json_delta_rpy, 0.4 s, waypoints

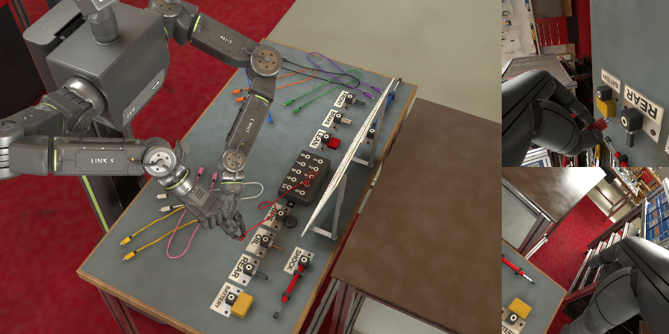R 497 -276 377, 0 0 -100, 100 0 0, 61, tips 13 -11 103, 13 89 104, 5 37 63, -9 34 56, -18 32 50. L 482 -137 100, 71 -21 -67, 28 96 0, 2, tips 14 -29 104, 13 -49 106, 6 -38 54, -8 -35 49, -18 -34 44. Base. Camera 908 -805 1381, -31 54 -78, 88 46 -3

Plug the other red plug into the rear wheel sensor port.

{"right": {"position": {"x": -0.3, "y": 0.6, "z": 0.3}, "thumb": {"thumb_x": -0.1, "thumb_y": 0.3, "thumb_z": 0.1}, "index": {"index_x": 0.8, "index_y": 0.2, "index_z": 0.4}, "middle": {"middle_x": -0.1, "middle_y": -0.6, "middle_z": 0.4}, "ring": {"ring_x": 0.0, "ring_y": 0.0, "ring_z": 0.4}, "little": {"little_x": 0.1, "little_y": 0.7, "little_z": 0.3}}, "left": {"position": {"x": 34.5, "y": -36.0, "z": -24.0}, "rotation": {"roll": -3.8, "pitch": -12.1, "yaw": -5.3}, "grip": 0.00, "thumb": {"thumb_x": -0.3, "thumb_y": -7.1, "thumb_z": -2.0}, "index": {"index_x": 1.1, "index_y": 7.1, "index_z": -2.2}, "middle": {"middle_x": 0.0, "middle_y": -0.1, "middle_z": 0.5}, "ring": {"ring_x": 0.0, "ring_y": -0.1, "ring_z": -0.1}, "little": {"little_x": 0.4, "little_y": -0.2, "little_z": 0.6}}, "base": {"forward": -0.1, "left": 0.2, "turn_left": 0.0}}
